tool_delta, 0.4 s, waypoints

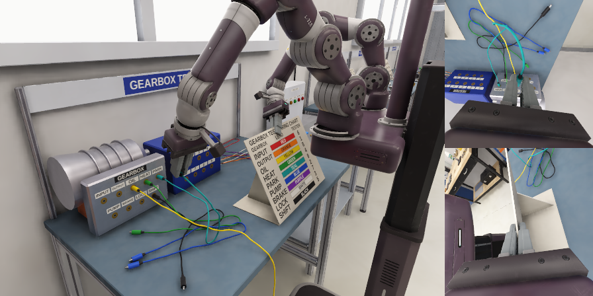R 202 326 999, -8 68 -73, -68 50 54, 7. L -109 300 625, -27 92 30, -75 0 -66, 13. Base. Camera 1431, 0 36 93, 100 0 0

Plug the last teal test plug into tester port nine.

R430490452501499501493 L500500500500500500488 B500500500
